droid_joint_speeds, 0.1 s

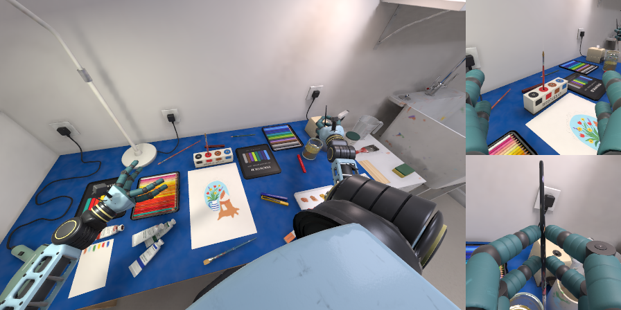R joints -22 19 53 102 24 -16 77, 359 -721 235, 71 -70 -9, -65 -69 31, 1, tips 19 -9 131, 19 8 131, -19 9 131, -19 -9 131. L joints 25 40 -46 94 141 -31 -7, 521 24 225, 38 -93 0, -93 -38 0, 112, tips 19 66 131, 19 -66 131, -19 -66 131, -19 66 131. Torso joints 712. Base. Head -34 49. Camera 117 -45 670, 54 -37 -75, -56 -83 0

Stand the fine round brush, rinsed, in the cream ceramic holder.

[-0.06, 0.04, -0.06, 0.04, -0.14, -0.02, -0.13, 1.00, 0.000, 0.000, 0.000, 0.000, 0.000, 0.000, 0.000, 0.000, 0.000, 0.000, 0.000, 0.000, 0.00, 0.00, 0.00, 0.00, 0.00, 0.00, 0.00, 0.00, 0.000, 0.000, 0.000, 0.000, 0.000, 0.000, 0.000, 0.000, 0.000, 0.000, 0.000, 0.000, 0.000, 0.000, 0.000, 0.00, 0.00, 0.00]
